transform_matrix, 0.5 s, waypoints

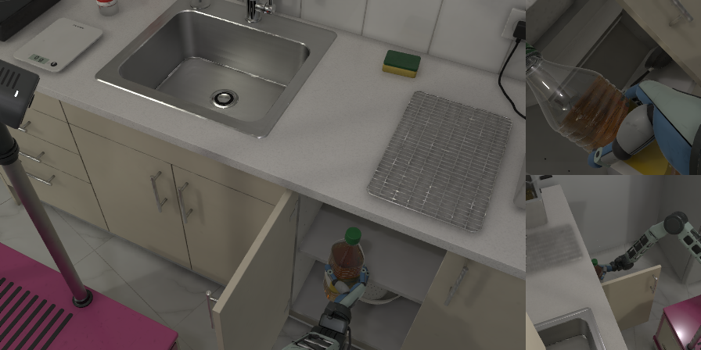R 675 572 701, -63 77 4, 77 64 -6, 72, tips 12 -3 104, 16 82 106, 3 80 106, -11 81 102, -24 86 87. Camera 811 -154 1885, -29 58 -76, 89 45 0
matrix: 0.071 0.770 -0.634 0.675 0.003 0.636 0.772 0.572 0.997 -0.057 0.043 0.701; gripper: 0.072; thumb: 0.012 -0.003 0.104; index: 0.016 0.082 0.106; middle: 0.003 0.080 0.106; ring: -0.011 0.081 0.102; little: -0.024 0.086 0.087

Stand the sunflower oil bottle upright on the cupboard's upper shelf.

matrix: 0.071 0.766 -0.638 0.677 0.006 0.640 0.769 0.685 0.997 -0.059 0.041 0.685; gripper: 0.057; thumb: 0.011 0.028 0.103; index: 0.017 0.069 0.108; middle: 0.004 0.066 0.105; ring: -0.010 0.070 0.103; little: -0.025 0.084 0.088
